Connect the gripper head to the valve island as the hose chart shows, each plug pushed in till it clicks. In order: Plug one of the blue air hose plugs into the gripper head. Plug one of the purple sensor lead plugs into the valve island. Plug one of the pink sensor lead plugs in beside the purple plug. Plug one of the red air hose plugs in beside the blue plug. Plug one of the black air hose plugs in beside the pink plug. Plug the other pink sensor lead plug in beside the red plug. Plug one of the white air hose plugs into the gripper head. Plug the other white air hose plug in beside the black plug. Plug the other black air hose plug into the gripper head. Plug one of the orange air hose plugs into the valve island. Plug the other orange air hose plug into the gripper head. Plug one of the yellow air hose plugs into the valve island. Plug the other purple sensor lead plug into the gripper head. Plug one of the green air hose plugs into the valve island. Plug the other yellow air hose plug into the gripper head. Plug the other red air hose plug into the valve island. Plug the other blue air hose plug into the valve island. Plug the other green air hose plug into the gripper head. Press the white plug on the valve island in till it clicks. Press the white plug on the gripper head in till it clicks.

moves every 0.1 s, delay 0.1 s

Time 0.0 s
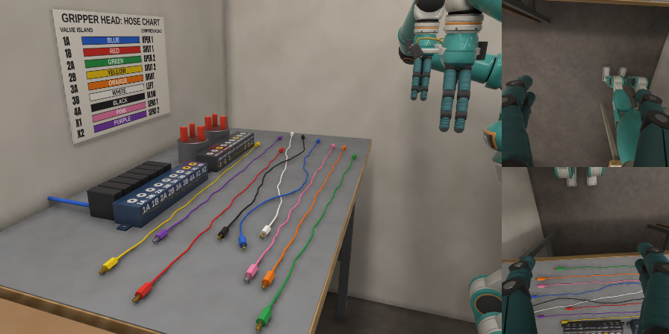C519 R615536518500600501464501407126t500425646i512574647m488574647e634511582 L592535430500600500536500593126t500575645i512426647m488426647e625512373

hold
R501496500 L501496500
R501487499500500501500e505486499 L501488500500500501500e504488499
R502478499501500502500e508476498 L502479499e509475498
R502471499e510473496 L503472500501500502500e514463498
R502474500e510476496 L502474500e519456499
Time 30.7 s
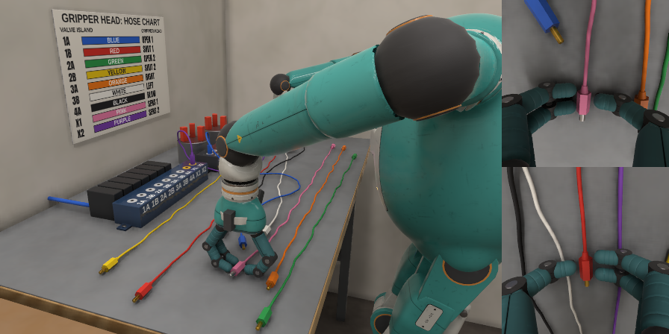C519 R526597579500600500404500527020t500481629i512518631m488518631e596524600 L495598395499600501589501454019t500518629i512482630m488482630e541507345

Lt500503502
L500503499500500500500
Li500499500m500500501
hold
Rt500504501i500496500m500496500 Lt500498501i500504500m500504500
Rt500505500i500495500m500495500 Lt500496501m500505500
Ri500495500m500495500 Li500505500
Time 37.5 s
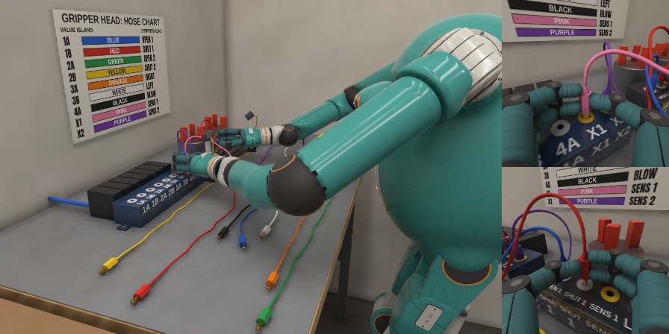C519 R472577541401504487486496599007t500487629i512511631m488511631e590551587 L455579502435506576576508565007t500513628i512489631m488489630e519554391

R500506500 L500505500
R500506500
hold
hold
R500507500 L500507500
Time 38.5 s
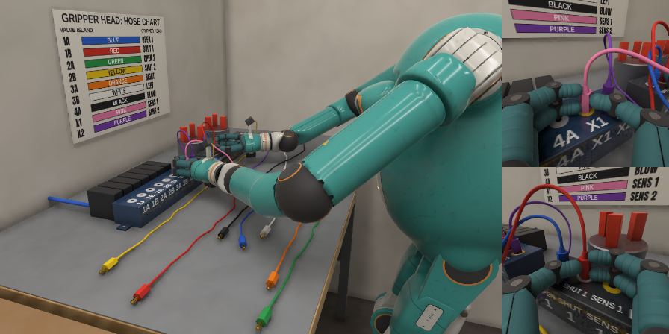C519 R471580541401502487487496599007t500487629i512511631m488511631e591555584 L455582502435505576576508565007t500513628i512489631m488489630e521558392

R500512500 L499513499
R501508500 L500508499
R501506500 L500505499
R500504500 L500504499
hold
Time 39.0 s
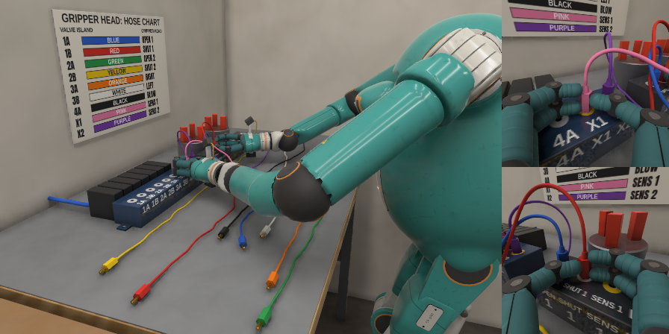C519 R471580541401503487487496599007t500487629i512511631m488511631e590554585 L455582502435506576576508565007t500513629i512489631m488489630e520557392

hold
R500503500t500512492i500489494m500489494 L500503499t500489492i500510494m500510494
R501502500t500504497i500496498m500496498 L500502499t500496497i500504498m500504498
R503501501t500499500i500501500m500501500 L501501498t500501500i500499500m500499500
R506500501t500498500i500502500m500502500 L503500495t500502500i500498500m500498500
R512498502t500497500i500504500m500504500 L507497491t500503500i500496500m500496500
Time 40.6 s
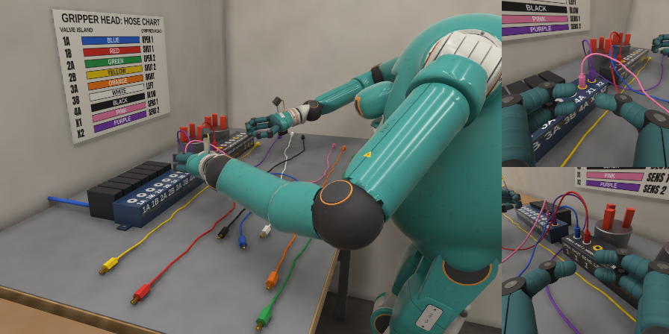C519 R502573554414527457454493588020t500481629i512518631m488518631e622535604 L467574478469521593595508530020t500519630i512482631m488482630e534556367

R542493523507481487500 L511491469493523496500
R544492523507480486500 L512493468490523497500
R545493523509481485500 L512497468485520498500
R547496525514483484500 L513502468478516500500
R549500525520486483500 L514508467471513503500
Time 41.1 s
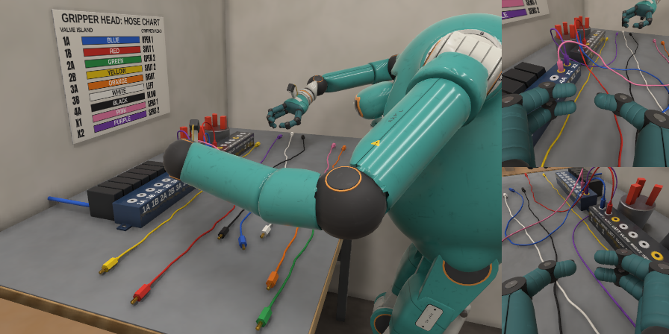C519 R527570566443555439426497567020t500481629i512518630m488518631e634520606 L474571461507541591600503491020t500519630i512482631m488482630e529543362

R552503525525488482500 L515512467465509506500
R554505526528489482500 L515516466461507508500
R555507526530489482500 L516518466460506509500
R552509525529490482500 L515518467461506509500
R548510523527491483500 L513518470464505509500
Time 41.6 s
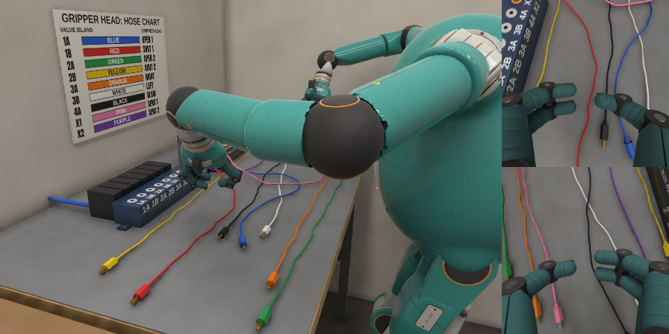C519 R554572579475590463413495548020t500481629i512518630m488518631e641501605 L481578443510586550597503475020t500519630i512482631m488482630e526525359

R541510520524493486500 L510518475469504507500
R530511514518494490500 L508517482477503505500
R519510508511496493500 L505514489486502503500
R509508504 L503509495494501501500
R503506501 L501505499498501501500
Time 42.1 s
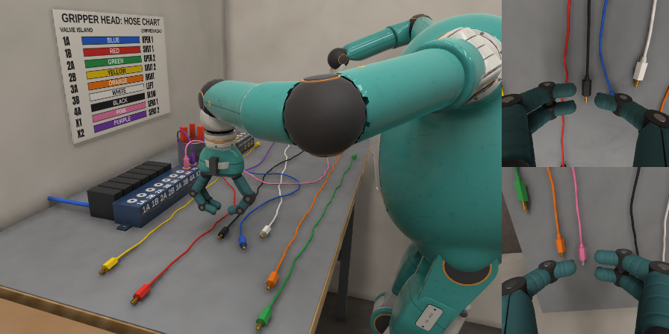C519 R574578590499600499407499536020t500481629i512518630m488518631e645495603 L486587429500600501594500467020t500519630i512482631m488482630e521521363

hold
hold
R500500500501500500500 L500501500
hold
hold
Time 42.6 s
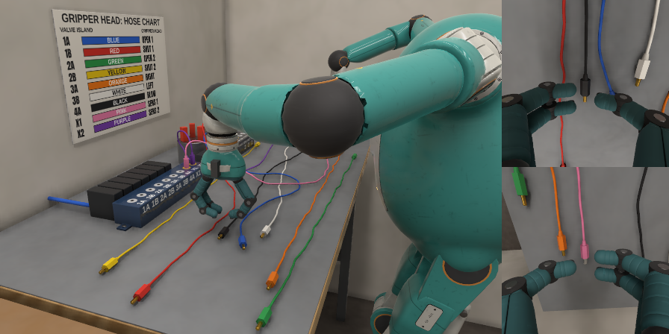C519 R575579590499600500407499536020t500481629i512518630m488518631e644495603 L486588429499600500594501466020t500519630i512482631m488482630e521522363

R500506501 L500507500500499499500
R501512502500499499500 L500515499500498499500
R502519503 L500521499
R503524504 L500522499500498500500
R503526504 L500516500
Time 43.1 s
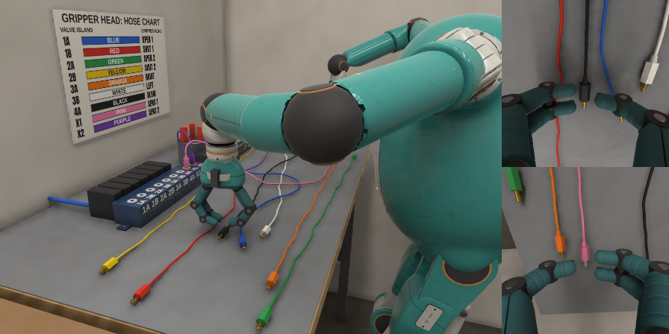C519 R575585591500600500406500535020t500481629i512518630m488518631e643499604 L486595428500600500595500468020t500519630i512482631m488482630e521526364

R502523504500499500500 L500508500
R501519503 L500503499
R499515502
R494508502500500500500
R491503503
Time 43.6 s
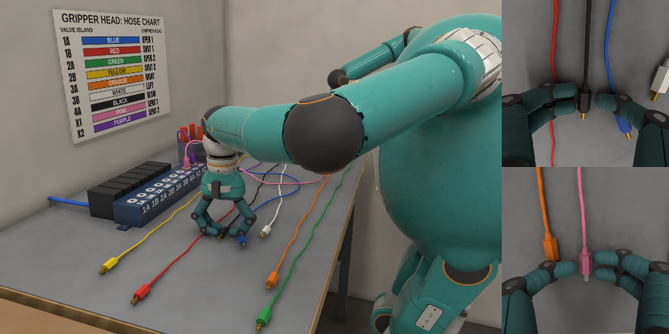C519 R576595592500600500406500534020t500481629i512518630m488518631e642505605 L486598428500600500595500469020t500519630i512482631m488482630e522527364

R490502503
R492501503
R495500501
hold
hold
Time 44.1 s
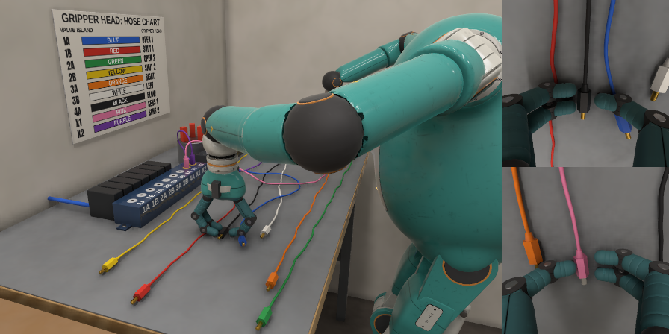C519 R572596594500600500406500534020t500481629i512518630m488518631e640509606 L486598428500600500595500469020t500519630i512482631m488482630e522527364

hold
R501500500500498500500
R502501500500496500500
R503501499500494500500
R503502499500494500500
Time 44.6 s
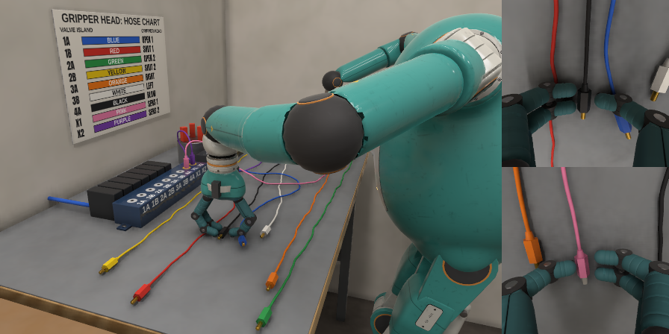C519 R572596594500600500405500532020t500481629i512518630m488518631e640508606 L486598428500600500595500469020t500519630i512482631m488482630e522527364

R502502499500496500500
R501502499500498500500
hold
hold
R500500500
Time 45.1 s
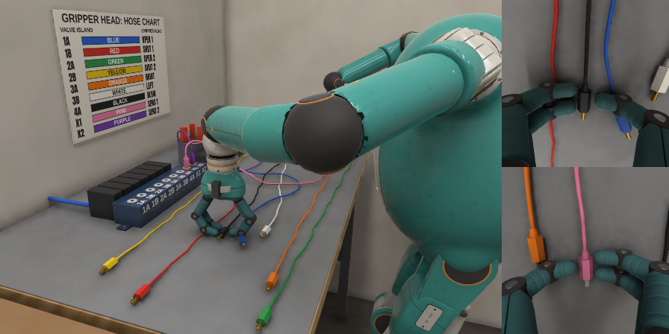C519 R573597593500600500403500525020t500481629i512518630m488518631e640508606 L486598428500600500595500469020t500519630i512482631m488482630e522527364

hold
Rt500504500i500496500m500495500 Lt500495500i500504500m500504500
Rt500505500i500495500 Lt500494500i500505500
Rm500495499 Li500505500m500505500
Rt500503500i500495500m500495499 Lt500499500i500505500m500505500
Rt500501499i500498499m500497499 Lt500498498i500503498m500503499
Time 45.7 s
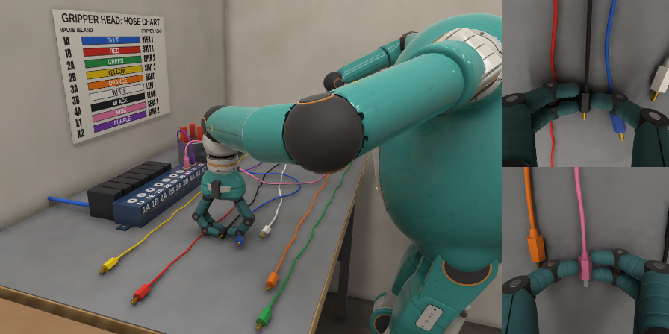C519 R573597593500600500403500525012t500485630i512514631m488514631e640508606 L486598428500600500595500469012t500515630i512486631m488485631e522527364

Rt500508494i500493496m500493496 Lt500490494i500509495m500508496
Rt500514490i500489493m500488493 Lt500484489i500513492m500513492
Rt500515490i500488493m500487493 Lt500483489i500514492m500513492
Rt500515491i500488494m500488494 Lt500486491i500513493m500512493
Lm500511495
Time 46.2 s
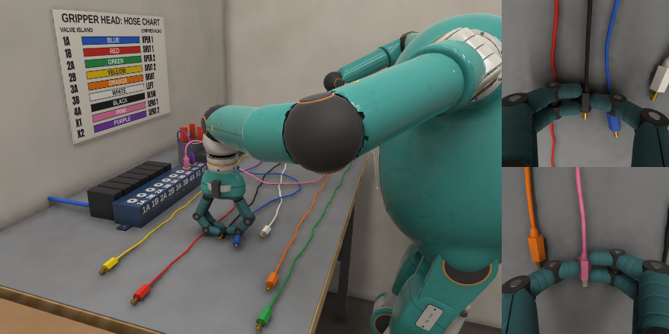C519 R573597593500600500403500525007t500487628i512512629m488511629e640508606 L486597428500600500595500469008t500513628i512488629m488488629e522527364

R500499500i500488494m500488494 L500500500t500485491
R499495500 L500496501i500513493m500512494
R497490499499500501500 L499490502502500499500
R490482496494502503500 L497483505507499498500t500484489i500515492m500514493
R482477492489504505500 L495478509513498497500
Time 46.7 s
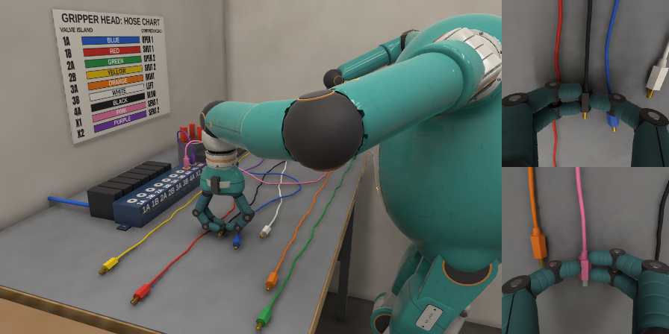C519 R572594593499600498403500526007t500487629i512512630m488511630e641507605 L486594429501600503595500469007t500512629i512488630m488488630e522526364

R471475487482506509500 L491475516523497495500
R460474482475509512500 L487474522531496493500
R453474479471510513500e490512502 L485475526536495492500
R450475478469511514500e487519503 L483475528539494491500
R448476477468511515500e487527502 L482476529540494492500
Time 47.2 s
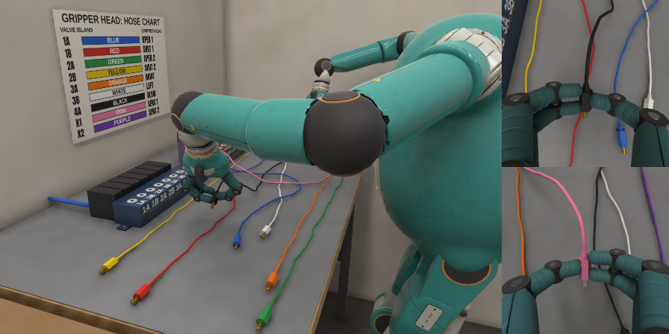C519 R548577582474585455410495544007t500487629i512511630m488511630e637510606 L479579443511580559598503479007t500512629i512488631m488489630e527528358

R450482476469512515500 L484480529539493492500
R450480477474514517500 L484477529536490495500
R455490476479516515500 L487489529530488496500e510540510
R457494477485518515500 L487493529523484499500e512533508
R458499477489520515500 L487496529516480501500e513527506
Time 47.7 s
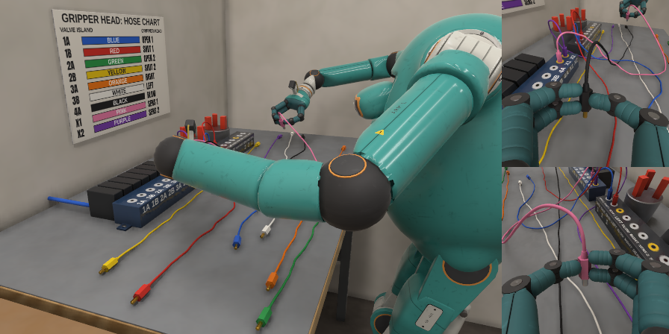C519 R524569570442550436424496565007t500487629i512511630m488511630e631524606 L471570459502535594600502497007t500512629i512489631m488489630e531545361

R459501477492522514500 L488499530511478503500e512521504
R461504476493523513500 L490503530509477503500e507516505
R462501477493522514500 L490503529508477503500
R464500478493520513500 L491501529507478503500
R466502479494518512500 L492501529507481503500
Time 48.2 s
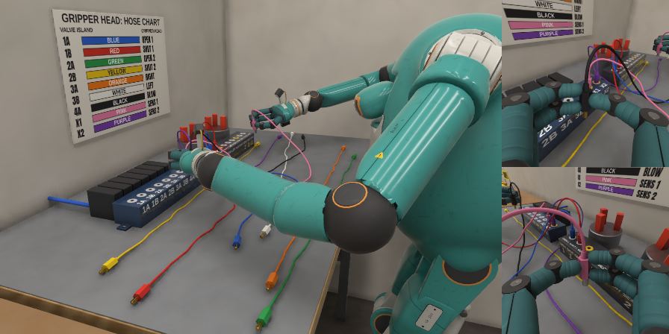C519 R499568558409521463461493592007t500487629i512511630m488511630e620536603 L463570476458515589591505542007t500512629i512488631m488488630e533553365

R467503481495517511500 L492502526507482503500e471478517
R468506483496515508500 L489506523505484502500
R469508486497512506500 L487510523503487501500
R472510489498508504500t500515489i500487492m500488494 L486510521502492501500
R476511493499504502500 L487511518501496500500
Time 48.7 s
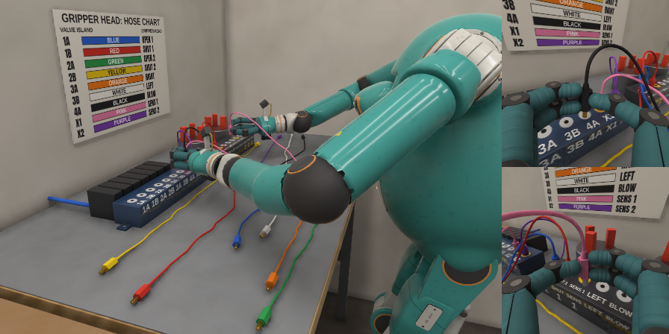C519 R482570550401505484484496599007t500487629i512511630m488511630e603544597 L457572488437505577577504563007t500512629i512488631m488488631e523549375

R482509496 L489509514
R489506498 L493507509
R495503499 L496503504
R498501499 L498501501
hold
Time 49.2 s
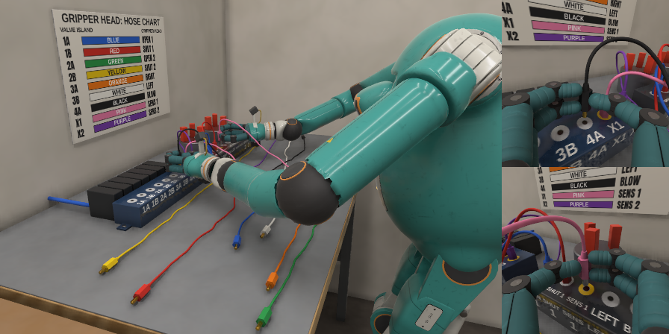C519 R475574549401504487486496599007t500487629i512511630m488511630e596550591 L452576493435504576576504565007t500512629i512488631m488488631e521554384

R500501500
hold
L501501500
R500502501 L501503500
R500504502 L500504500
R499506502 L500506500
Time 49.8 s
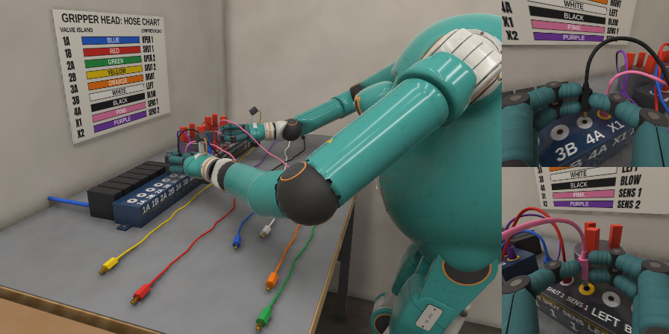C519 R475574549401504487486496599007t500487629i512511630m488511630e596550591 L453576493435505576576504565007t500513629i512488631m488488631e522555384

R499506501 L500506500
R499505500 L500505500
R499504499 L499504501
R499505499 L500505501
R499506500 L500505501
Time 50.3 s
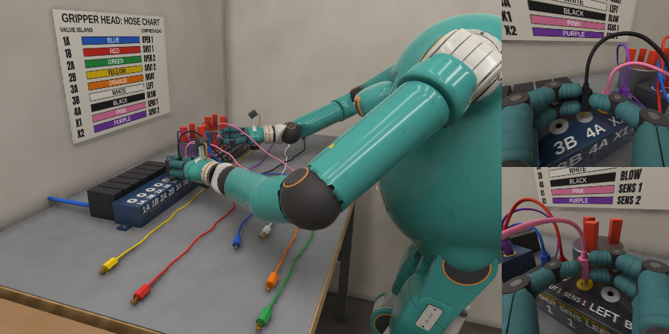C519 R474577549401504487486496599007t500487629i512511630m488511630e596552589 L452579494435505576576504565007t500513629i512488631m488488631e523557385

R500506501 L500506500
R501505501500500500500
hold
L500502500
hold
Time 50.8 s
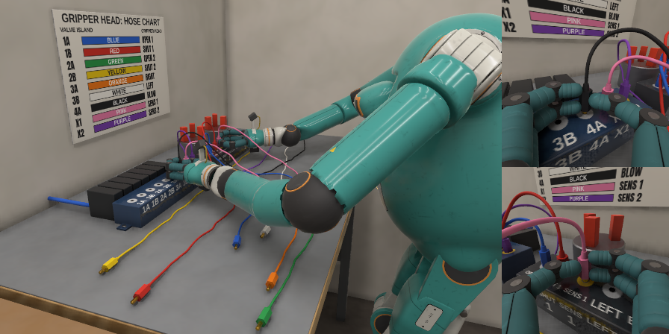C519 R474579549401504487486496599007t500487629i512511630m488511630e597554588 L452581494435504576576504565007t500513629i512488631m488488631e524559386

Lt500484489m500514491
R500505500 L500504500
R500510500 L500510500
R500515501 L500515500
R500520500 L500520500
R500521500 L500521500
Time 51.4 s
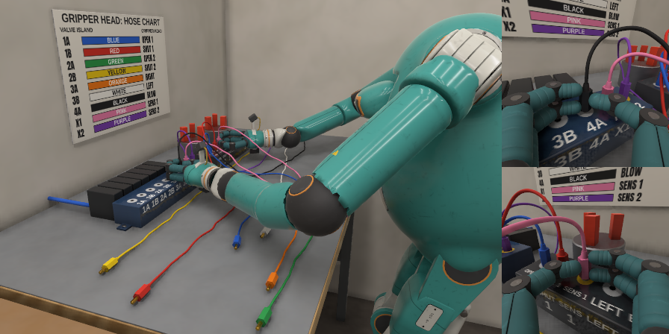C519 R474580549401503487487496599007t500487629i512511630m488511630e597556586 L453582494435503576576505565007t500513629i512488631m488488630e526561387

R500520500m500487492 L500521500500500498500
R500517501 L499518500
R500512501 L500513500
R500508500 L500509499
R500506500 L500506499
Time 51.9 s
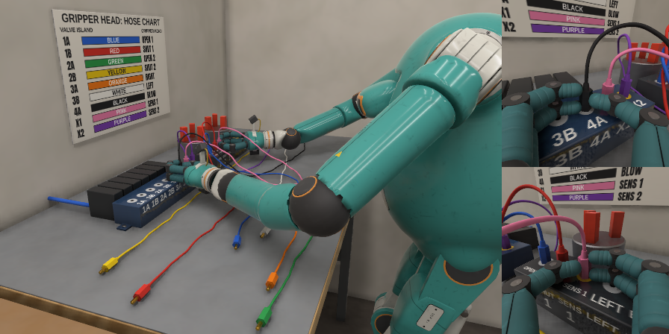C519 R474580549401503487487495599007t500487629i512512630m488511630e596556587 L453582494435504576576506565007t500513629i512488631m488489630e524560387

R500504501
L500505500
hold
hold
R500504500t500509494i500493496m500492496 Lt500490494i500508496m500508496
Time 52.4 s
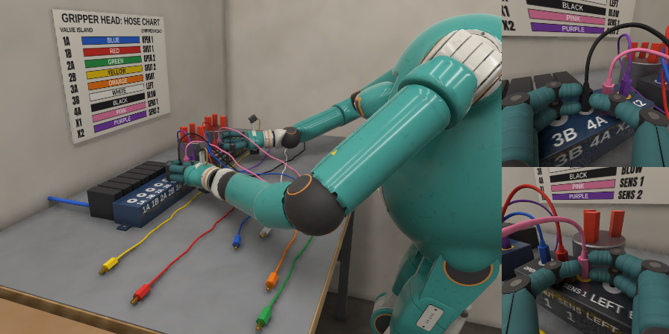C519 R474580549401504487486496599007t500487629i512511630m488511630e597556588 L453582494435505576576506565007t500513629i512488631m488489630e524560386

R500503500t500501500i500499500m500499500 L500504499t500499500i500501500m500501500
R502502501t500499500i500501500m500501500 L502502498t500501500i500499500m500499500
R505500501t500497500i500503500m500503500 L504501496t500503500i500497500m500497500
R511498502t500496500i500504500m500504500 L508499491501500499500t500504500i500496500m500496500
R518496505500499499500t500495500i500505500m500505500 L512496486500501499500t500505500i500495500m500494500
R523493512502496495500t500497500m500504500 L518493480498505498500m500494500
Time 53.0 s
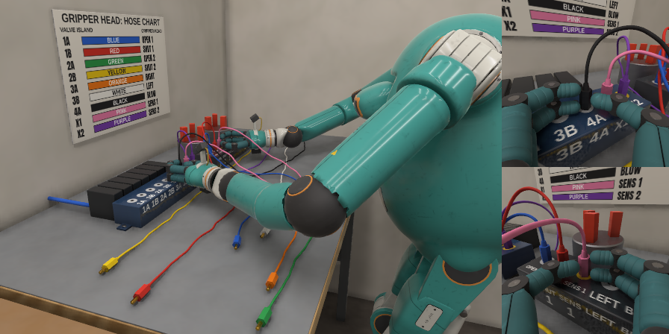C519 R478579550401504486486496599014t500483629i512515630m488514630e601553591 L455582491435505576576505565014t500516630i512485631m488485631e525558381

R527492520504493491500 L522491475494510497500m500497500
R529490531506488486500 L524490472490516496500
R531490540507485482500 L526489469486521494500m500501500
R532490546508483479500 L528488467484524493500
R532491548510481477500 L529488466483525493500
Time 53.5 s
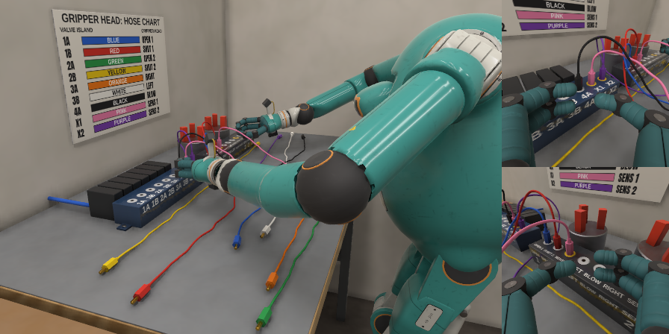C519 R492574563407525472469492595019t500481629i512518630m488517630e612533603 L466576478454520586589507546020t500519630i512482631m488482631e527542365

R531491550511480476500 L529490465482525493500
R532491551511480476500 L528491466481525494500
R533495551513481477500e490476501 L529496467477522496500
R533500551516481479500e484481499 L529501468474519498500
R534507553520480481500e480487498 L530509468470515501500
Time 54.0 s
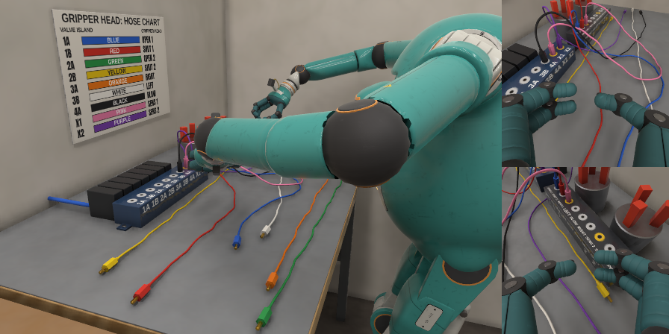C519 R511570589441566454435494575019t500481629i512518630m488517630e618515606 L482571459496554584600504502020t500519630i512482631m488482631e531524353

R535514553523478483500e481492497 L530515468467512504500
R536518554525478484500e484494497 L530518468465511506500
R536520554526478485500 L530519468465511507500
R534522550526479486500 L528520470467510507500
R531522544524481487500 L525520474470508506500
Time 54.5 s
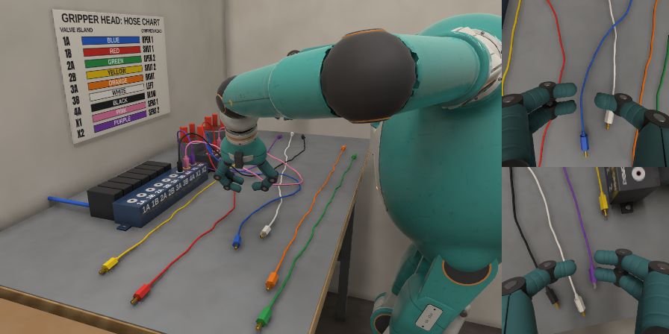C519 R533578622484596477407493537019t500481629i512518630m488517630e610510605 L501579438504595532596504474020t500519630i512482631m488482631e529509354

R523520535518485490500 L519518481477506504500
R515517524512489493500 L512515488485504503500
R508513512507494496500 L506511493491503501500
R503508504 L503508497
hold
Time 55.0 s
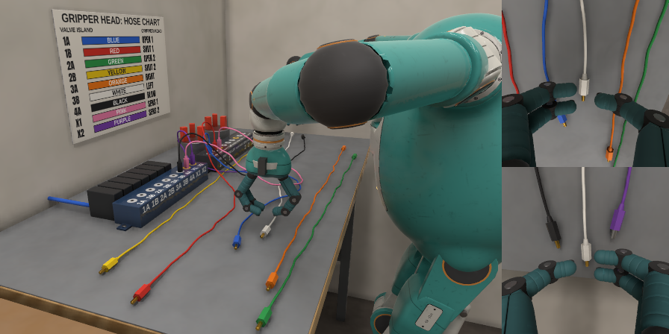C519 R543586636499600499401500516019t500481629i512518630m488517630e609511605 L508587429500600501594500465020t500519630i512482631m488482631e525512358

L501502500500500500500
L500501501
hold
hold
R500501500
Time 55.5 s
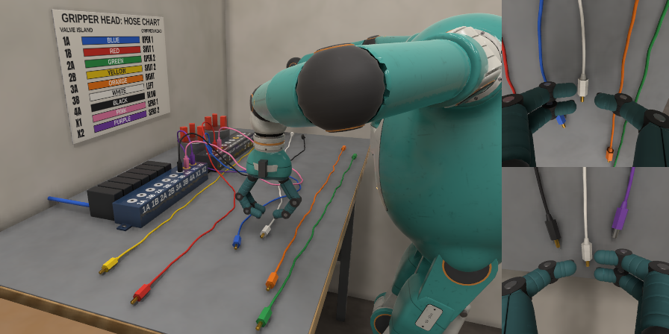C519 R543587636500600500401500516019t500481629i512518630m488517630e609511605 L508588429500600500594500465020t500519630i512482631m488482631e525513358

R500502500
hold
hold
hold
R499507499 L499507500
R498515498501499500500 L499514500
